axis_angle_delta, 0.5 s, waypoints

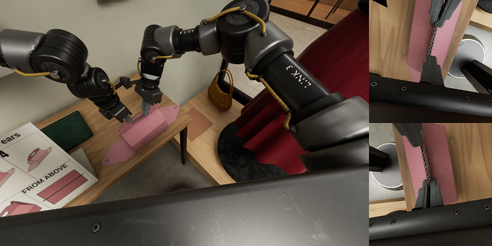R 505 112 123, -26 33 -91, 78 63 0, 4. L 453 171 150, 11 -13 -98, -78 -63 0, 0. Base. Camera 119 -9 601, 54 -7 -84, -13 -99 0

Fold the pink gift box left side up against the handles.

right position: -0.3 -0.2 0.0; rotation: 0.46 0.35 0.82 0.2; gripper: 0.0
left position: -4.9 5.7 2.9; rotation: 0.77 0.63 -0.11 4.4; gripper: 4.0
base: 0.0 0.0 0.0
